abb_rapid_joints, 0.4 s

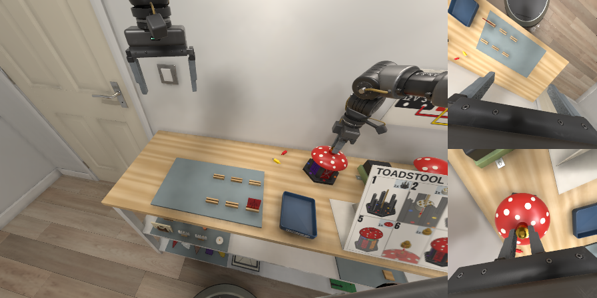R joints 114 48 -134 74 -69 22 53, 560 -525 158, 0 0 -100, -87 50 0, 24. L joints 139 -5 -126 63 -84 60 145, 549 71 452, 0 0 -100, 0 100 0, 110. Torso joints 730. Base. Camera 132 -11 630, 71 -9 -70, -13 -99 0
T_ROB_R: MoveAbsJ [113.8,48.3,-134.3,73.6,-69.0,22.0,53.1], vmax, fine, tool0;
T_ROB_R: g_MoveTo 24.5;
T_ROB_L: MoveAbsJ [138.7,-5.2,-125.7,63.0,-83.9,60.1,145.0], vmax, fine, tool0;
T_ROB_L: g_MoveTo 110.0;
Set_torso [730.1];
Set_base [0.0,0.0,0.0];

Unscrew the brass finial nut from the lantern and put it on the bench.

T_ROB_R: MoveAbsJ [114.0,48.5,-134.0,73.6,-69.4,22.1,3.2], vmax, fine, tool0;
T_ROB_R: g_MoveTo 0.0;
T_ROB_L: MoveAbsJ [138.7,-5.1,-125.5,63.2,-83.9,59.9,145.1], vmax, fine, tool0;
